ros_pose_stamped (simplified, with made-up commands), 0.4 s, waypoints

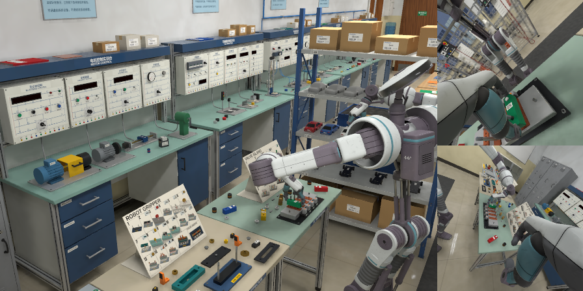R 598 -401 383, 0 0 -100, 17 99 0, 22, tips 24 29 133, 25 88 135, 9 54 92. L 467 201 83, 9 -20 -98, 91 41 0, 52, tips 21 -9 153, 21 -107 155, 9 -56 78. Base. Camera -1105 1653 1169, 81 -49 -34, -52 -86 0
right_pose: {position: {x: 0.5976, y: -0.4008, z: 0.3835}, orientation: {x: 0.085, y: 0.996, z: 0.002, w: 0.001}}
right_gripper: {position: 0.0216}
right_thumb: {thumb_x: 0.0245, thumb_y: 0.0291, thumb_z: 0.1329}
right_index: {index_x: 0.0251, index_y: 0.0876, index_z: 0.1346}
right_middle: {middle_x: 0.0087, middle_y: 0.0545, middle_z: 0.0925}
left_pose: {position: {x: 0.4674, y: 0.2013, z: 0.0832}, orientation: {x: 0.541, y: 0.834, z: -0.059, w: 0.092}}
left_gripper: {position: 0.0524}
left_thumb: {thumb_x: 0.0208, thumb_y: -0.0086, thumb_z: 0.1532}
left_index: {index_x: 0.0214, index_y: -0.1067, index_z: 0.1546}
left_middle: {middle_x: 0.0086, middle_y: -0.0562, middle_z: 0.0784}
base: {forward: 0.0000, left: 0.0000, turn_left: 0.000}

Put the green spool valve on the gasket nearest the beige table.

right_pose: {position: {x: 0.5976, y: -0.4008, z: 0.3837}, orientation: {x: 0.085, y: 0.996, z: 0.002, w: 0.001}}
right_gripper: {position: 0.0219}
right_thumb: {thumb_x: 0.0245, thumb_y: 0.0290, thumb_z: 0.1328}
right_index: {index_x: 0.0250, index_y: 0.0876, index_z: 0.1345}
right_middle: {middle_x: 0.0087, middle_y: 0.0538, middle_z: 0.0922}
left_pose: {position: {x: 0.4670, y: 0.2014, z: 0.0762}, orientation: {x: 0.541, y: 0.834, z: -0.058, w: 0.092}}
left_gripper: {position: 0.0373}
left_thumb: {thumb_x: 0.0238, thumb_y: -0.0346, thumb_z: 0.1512}
left_index: {index_x: 0.0235, index_y: -0.0811, index_z: 0.1525}
left_middle: {middle_x: 0.0087, middle_y: -0.0563, middle_z: 0.0782}
base: {forward: 0.0001, left: -0.0001, turn_left: 0.000}
